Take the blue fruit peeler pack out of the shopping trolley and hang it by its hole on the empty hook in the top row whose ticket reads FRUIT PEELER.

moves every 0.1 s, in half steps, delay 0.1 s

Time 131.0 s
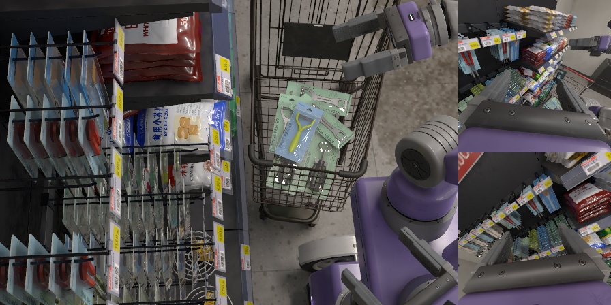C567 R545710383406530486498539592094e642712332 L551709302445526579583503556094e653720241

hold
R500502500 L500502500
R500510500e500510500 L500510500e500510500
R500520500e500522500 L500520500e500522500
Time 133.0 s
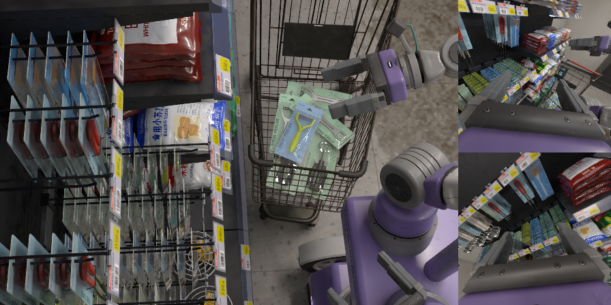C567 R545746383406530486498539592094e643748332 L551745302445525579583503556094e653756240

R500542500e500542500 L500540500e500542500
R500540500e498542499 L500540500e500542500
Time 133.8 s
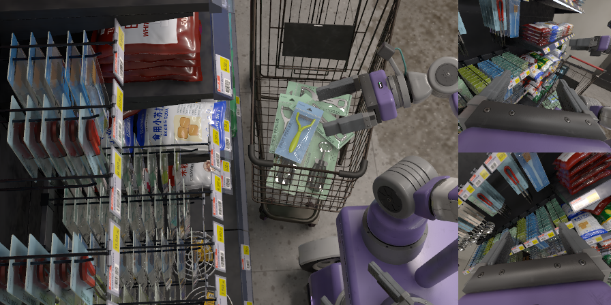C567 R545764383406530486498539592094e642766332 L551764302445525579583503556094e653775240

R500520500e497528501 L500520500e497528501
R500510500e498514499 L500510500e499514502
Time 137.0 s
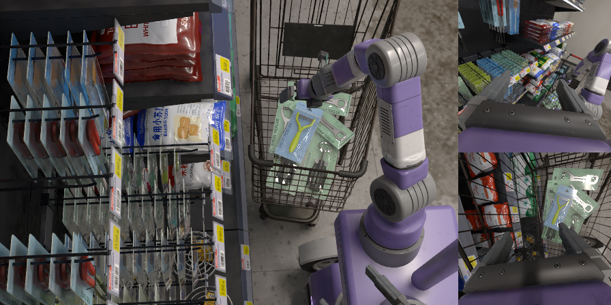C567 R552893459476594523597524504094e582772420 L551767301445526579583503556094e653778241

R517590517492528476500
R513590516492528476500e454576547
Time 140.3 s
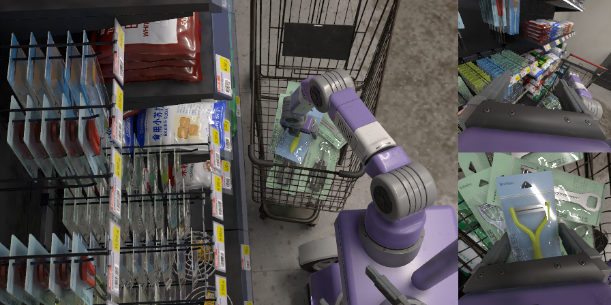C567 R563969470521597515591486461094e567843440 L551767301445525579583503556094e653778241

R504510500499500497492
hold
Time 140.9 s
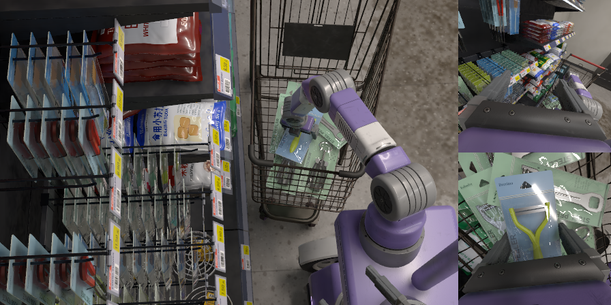C567 R562969471520597515591487461092e567843440 L551767301445525579583503556094e653778241

R505466498
R497438501
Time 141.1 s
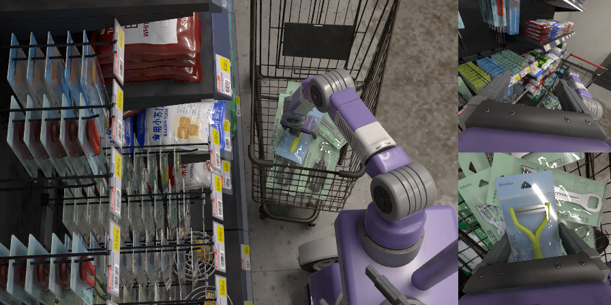C567 R563968470521597514591486461092e566840440 L551767302445526579583503556094e653778241

R496418500
R499406502
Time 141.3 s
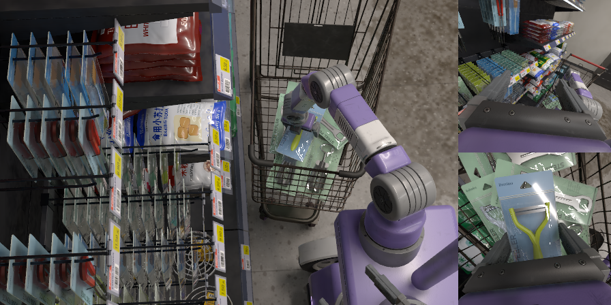C567 R563960471522597515591485461092e566831440 L551767302445526579583503556094e653778241

R504402501
R502400501
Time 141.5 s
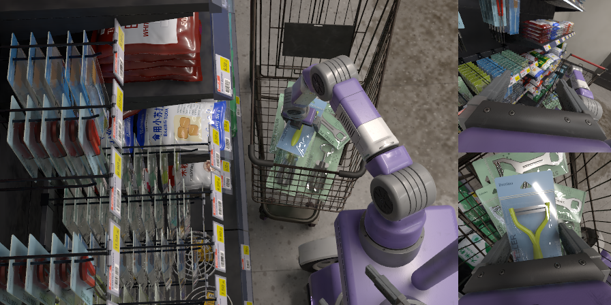C567 R563950471522597515591485461092e567821440 L551767302445526579583503556094e653778241

R501402498
R501408498
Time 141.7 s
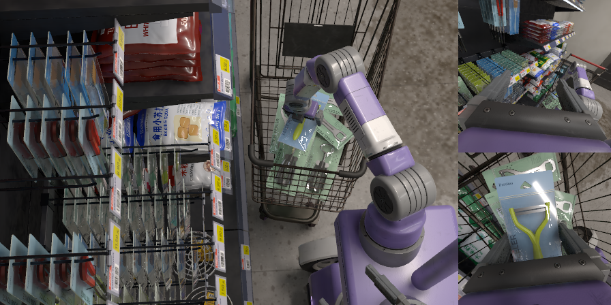C567 R563939471522597515591486461092e569811439 L551767302445525579583503556094e653778241

R502416501
R500434500
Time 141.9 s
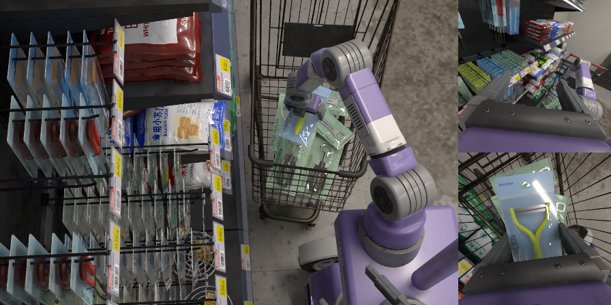C567 R563929471522597515591485461092e572803438 L551767302445525579583503556094e653778241

R498454499
R498478499
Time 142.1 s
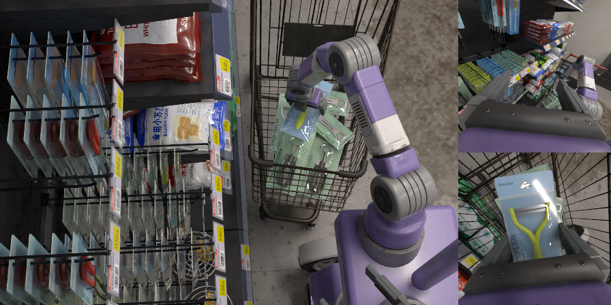C567 R563922470522597514591485461092e573798436 L551767301445525579583503556094e653778241

hold
R500500500
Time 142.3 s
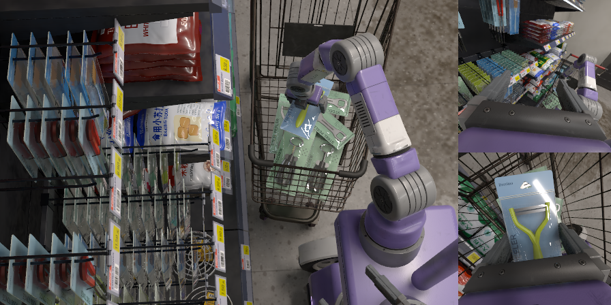C567 R563921470522597514591485461092e574798436 L551767301445525579583503556094e653778241

hold
R498496499
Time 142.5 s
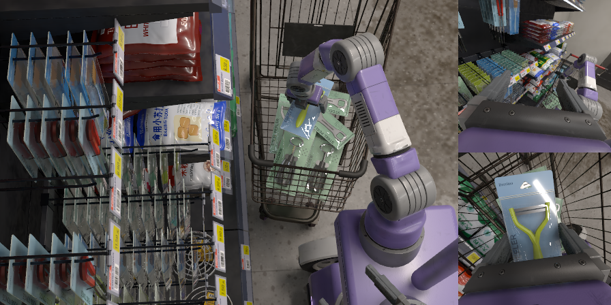C567 R563921470522597514591485461092e574798436 L551767302445526579583503556094e653778241

R498478495502498501500
R494456487502496501500
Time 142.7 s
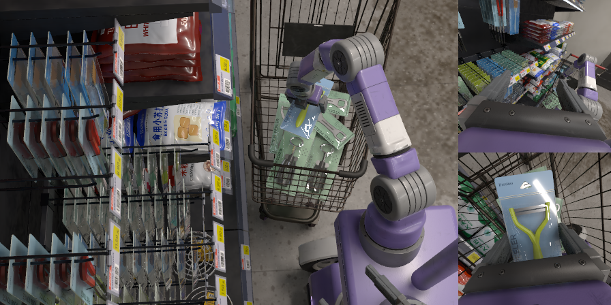C567 R563919470522596515591486461092e574796435 L551767302445526579583503556094e653778241

R492432477504492501500
R489416472504490500500
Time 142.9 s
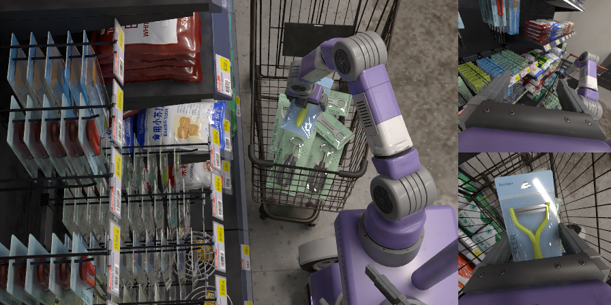C567 R562912468521596517592487464092e575789432 L551767302445526579583503556094e653778241

R483406468506488500500
R476404463507488503500
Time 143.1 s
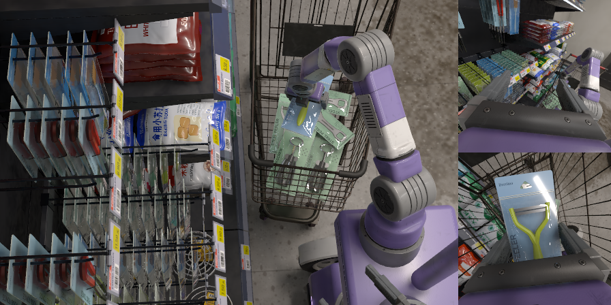C567 R560902464520596520594488468092e576781427 L551767302445526579582503556094e653778241

R473404459509488504500
R469406458511488504500
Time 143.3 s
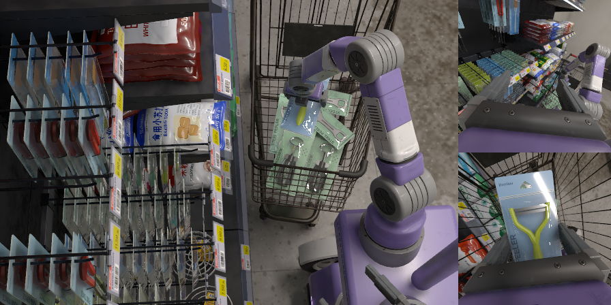C567 R557891460517595525595490472092e579772420 L551767302445526579582503556094e653778241

R467406457513488505500
R465404457515488506500
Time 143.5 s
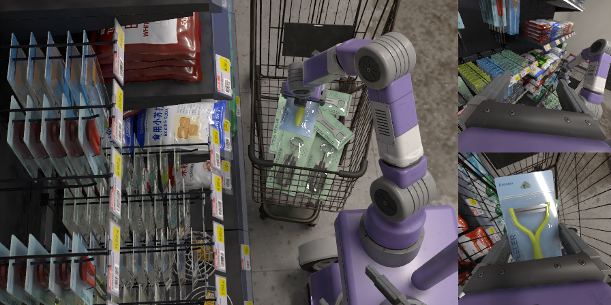C567 R553881455514594530597494476092e583765413 L551767302445526579582503556094e653778241

R463404456514488508500
R463406456516488508500
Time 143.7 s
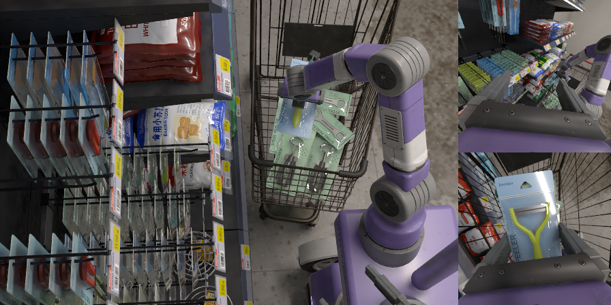C567 R549870451509593536598498480092e588760405 L551767302445526579583503556094e653778241

R465408457518488509500
R466410455520488510500
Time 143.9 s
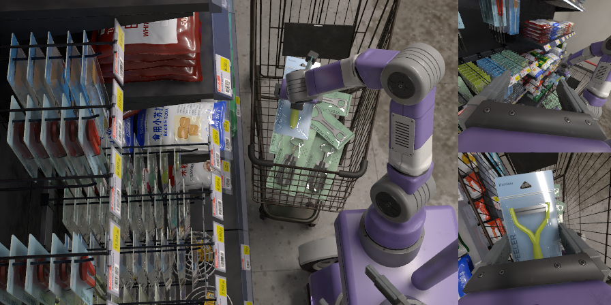C567 R546860446504590543599503485092e593756398 L551767302445526579583503556094e653778241

R464410450522488511500
R463408447524486511500
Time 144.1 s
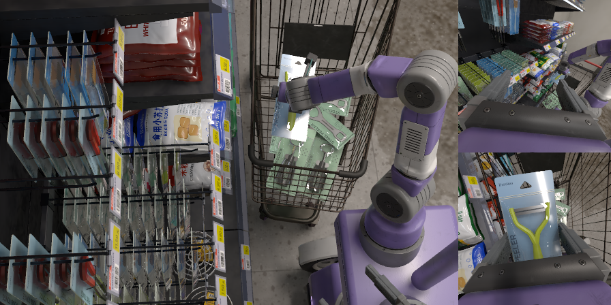C567 R542850440498586550599508490092e599753393 L551767302445526579583503556094e653778241

R465408446523486513500
R468408445524484516500e554492450
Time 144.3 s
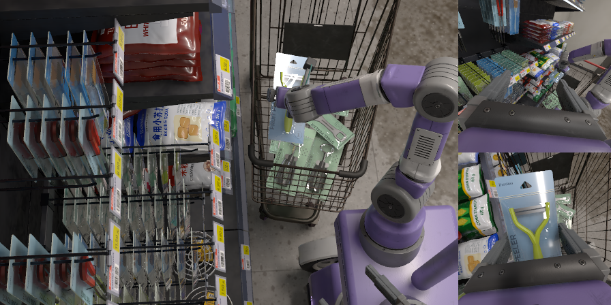C567 R538840434491581557599513496092e605752388 L551767302445526579583503556094e653778241

R470408444526484516500e553496452
R472412440526484516500e550500459
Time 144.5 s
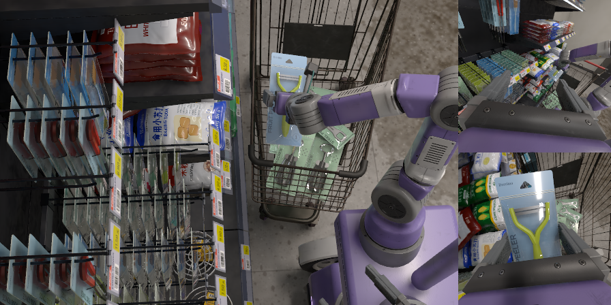C567 R535830428483575564598520504092e611751382 L551767302445526579583503556094e653778241

R472414440526482516500
R473418442528482517500
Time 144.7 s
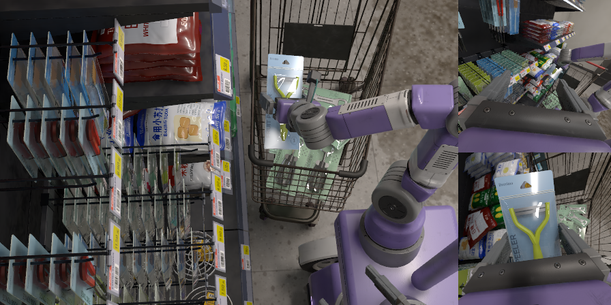C567 R532820421474567570596525512092e616752379 L551767302445526579583503556094e652778241

R473420442527482519500
R472420444525480518500
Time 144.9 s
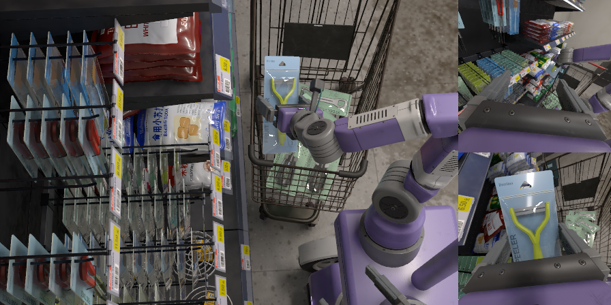C567 R529812415465557574593530521092e620752376 L551767302445526579583503556094e652778241

R475422448526480516500
R477426448526480516500
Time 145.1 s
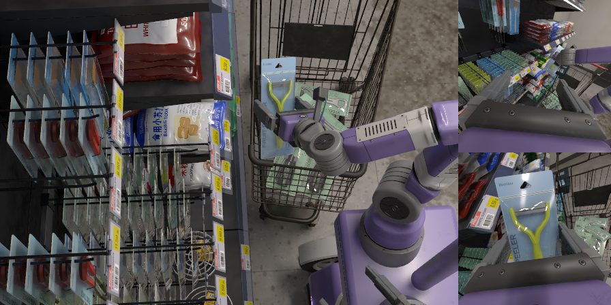C567 R526803409456547576589533531092e623753374 L551767302445526579583503556094e652778241

R475430448526478516500
R473434447526476516500
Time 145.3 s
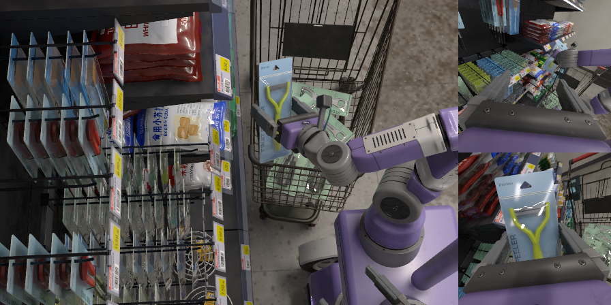C567 R524795404447537576584535542092e626754373 L551767302445526579583503556094e653778241

R473438449526476516500
R471442452524476516500
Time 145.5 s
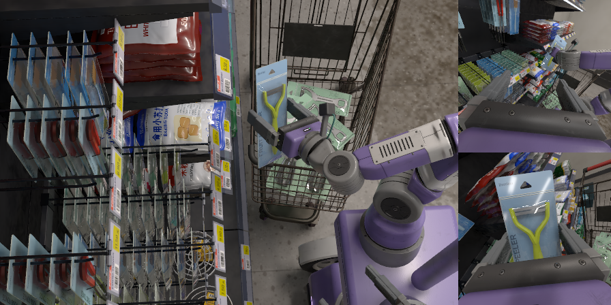C567 R521789398438526574578535552092e627754372 L551767302445526579583503556094e653778241

R467444453524476516500
R465446452524474516500
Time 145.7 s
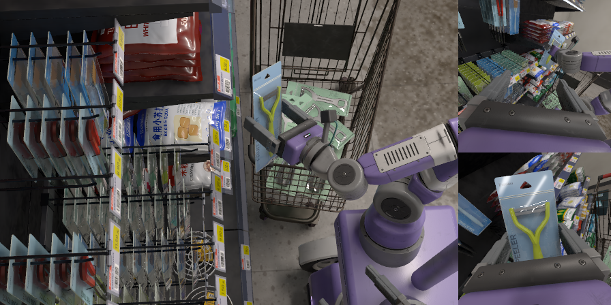C567 R518782393431516570571534562092e628754372 L551767302445526579583503556094e653778241

R460448453525474514500
R458450454523474513500
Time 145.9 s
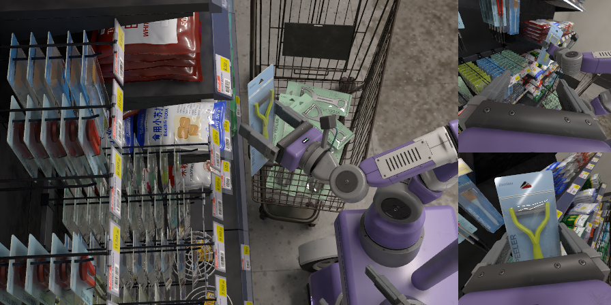C567 R513777387423506564562532572092e627754372 L551767302445525579583503556094e653778241

R455452457523472513500
R452454458523472513500
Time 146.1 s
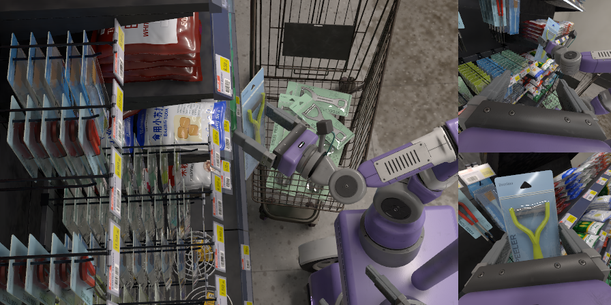C567 R508772383417497556553528580092e626754373 L551767301445526579582503556094e653778241

R449456459524472511500
R446460462524472511500
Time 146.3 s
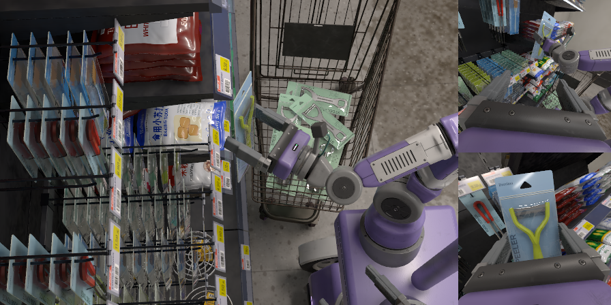C567 R503767378412489547544523587092e622753375 L551767302445525579582503556094e653778241

R443462469524472511500
R441466475524472509500
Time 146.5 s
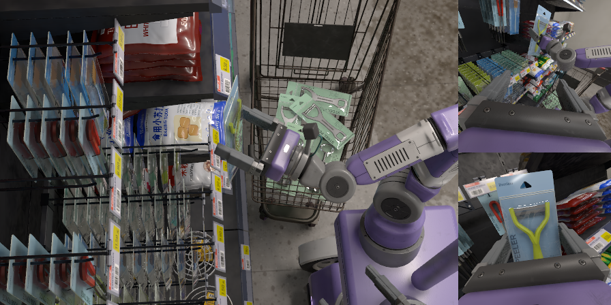C567 R497763375409482536533517593092e618752378 L551767301445525579582503556094e653778241

R442470484522474509500
R443476491523478507500
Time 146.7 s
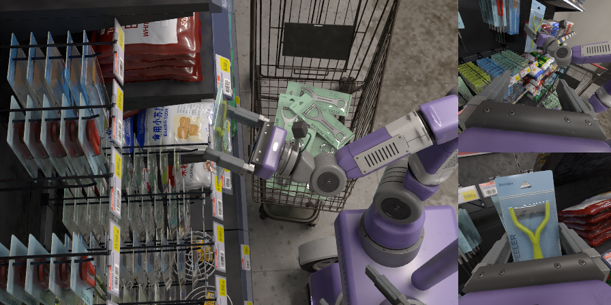C567 R490759373406476525524509597092e613752381 L551767302445525579582503556094e653778241

R455482500519482505500
R468490505514488503500
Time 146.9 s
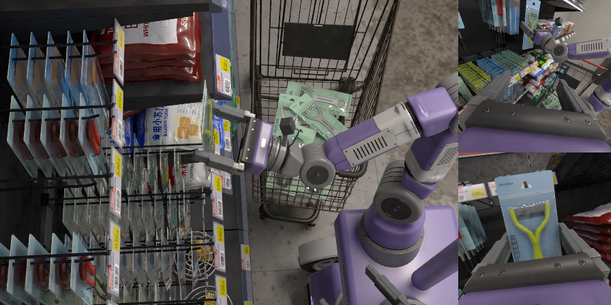C567 R485757372405473517517502599092e609752384 L551767302445526579582503556094e653778241

R484496502507494503500
hold
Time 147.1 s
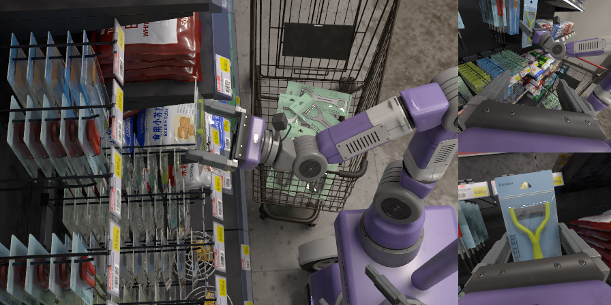C567 R483757373405472514514499599092e608752385 L551767302445526579583503556094e653778241

hold
hold
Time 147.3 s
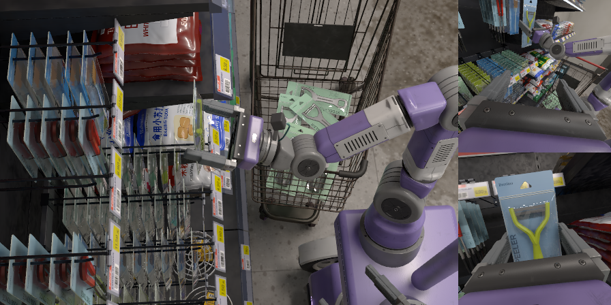C567 R483757373405471513514499599092e607752385 L551767302445525579583503556094e653778241

R491500484
R480500462
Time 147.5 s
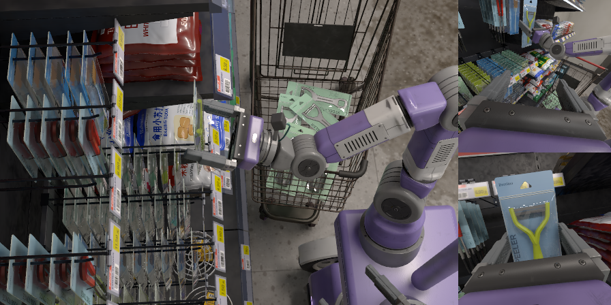C567 R482757371405471513514499599092e606752386 L551767302445525579583503556094e653778241

R470502439500498500500
R461500423
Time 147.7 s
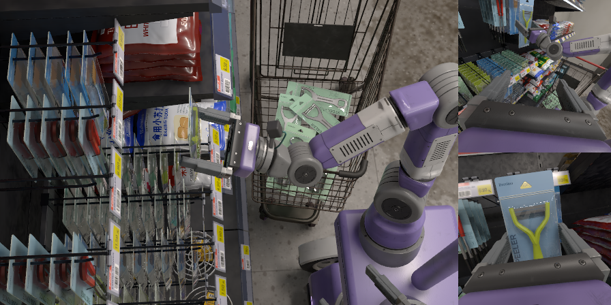C567 R479757365405471513514499599092e600752388 L551767302445526579582503556094e653778241

R457502412500498500500
R452504408501496498500
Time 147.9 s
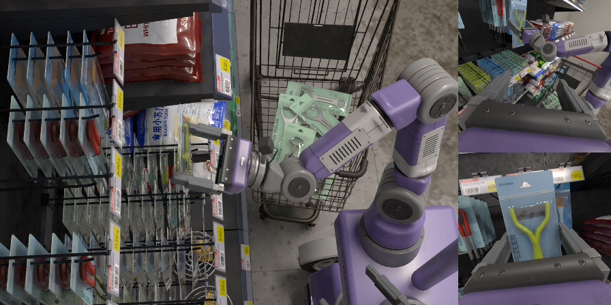C567 R475757356405471513513499599092e589754391 L551767302445525579582503556094e653778241

R447502411e372538515
R444500416
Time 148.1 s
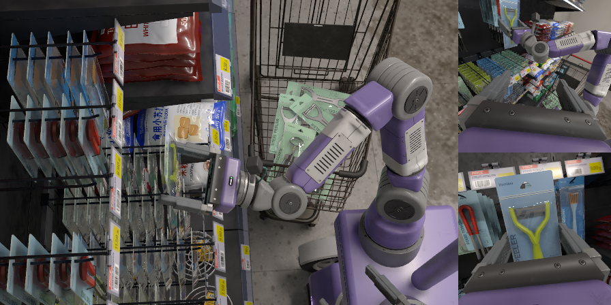C567 R469757346405472511512499599092e575758393 L551767302445526579582503557094e653778241

R445502436
R450502453
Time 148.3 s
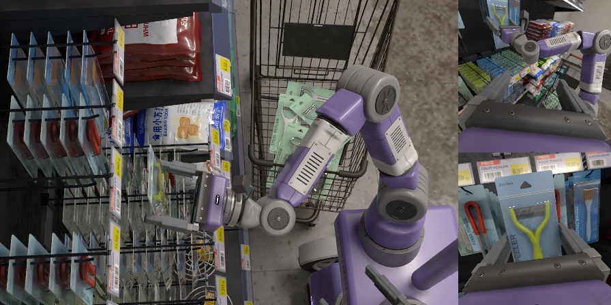C567 R463758339405472511512499599092e563762391 L551767302445526579582503557094e653778241

R451500470
R451498481
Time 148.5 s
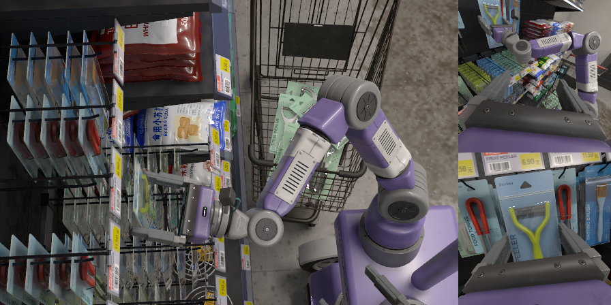C567 R458758335405472511512499599092e557766389 L551767301445525579582503557094e653778241

R456490487
R463478490
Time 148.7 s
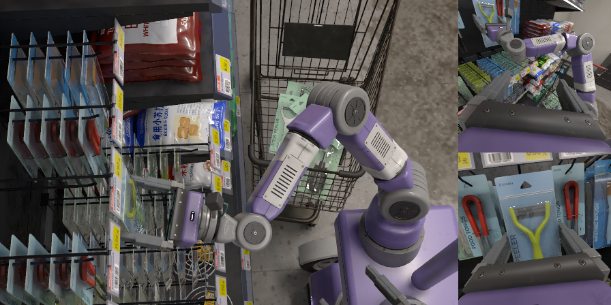C567 R452757333405472511512499599092e553768387 L551767302445526579582503557094e653778241

R480464497
R494454500500498500500
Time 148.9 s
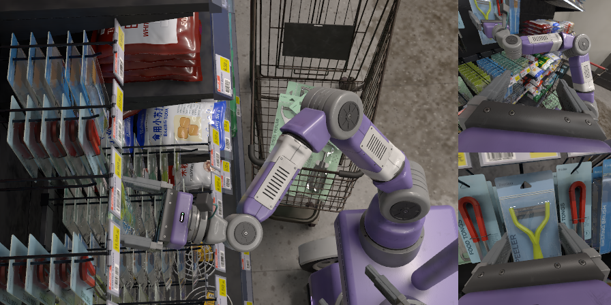C567 R450753333405472511512499599092e552768386 L551767301445526579582503556094e653778241

R499452502
R500460500
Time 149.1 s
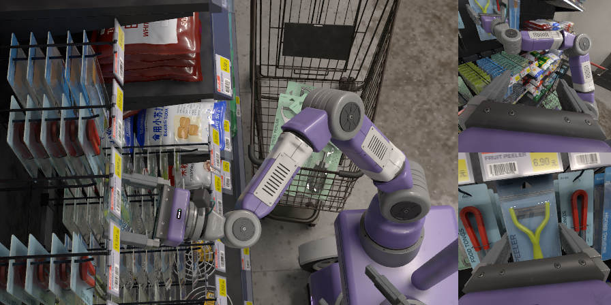C567 R449748333405472510511499599092e553767385 L551767302445525579582503556094e653778241

R501476498
hold
